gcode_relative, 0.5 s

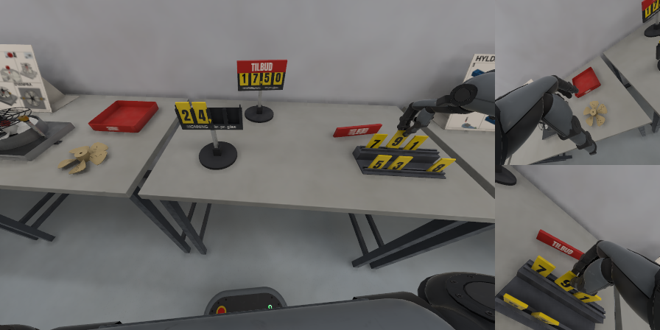R 539 -565 129, 0 0 -100, 99 -15 0, 0, tips 17 38 123, 24 55 124, 6 53 125, -13 40 61. L 470 522 372, 0 0 -100, -100 0 0, 96, tips 17 13 122, 29 -106 123, 6 -107 125, -18 -107 121. Base. Camera 129 -6 460, 67 -5 -74, -8 -100 0

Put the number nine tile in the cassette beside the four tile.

T1 G91 G1 X0.4 Y10.8 Z70.2 A0.4 B-0.1 C0.0 S0.0
T1 M100 (ring) -0.1 1.0 -2.4
